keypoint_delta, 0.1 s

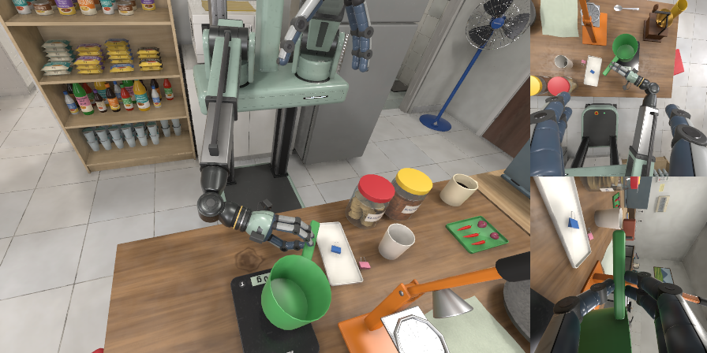R 134 544 333, 95 20 -23, 21 -98 6, 10, tips 0 -13 145, 12 14 147, -12 13 147. L 112 157 451, -4 97 -23, -96 -10 -27, 126, tips 0 75 145, 12 -74 147, -12 -74 147. Camera 691, 5 70 71, 100 -7 0

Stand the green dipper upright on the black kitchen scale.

R481537488509441492497458492t500526485i500476489m500478489
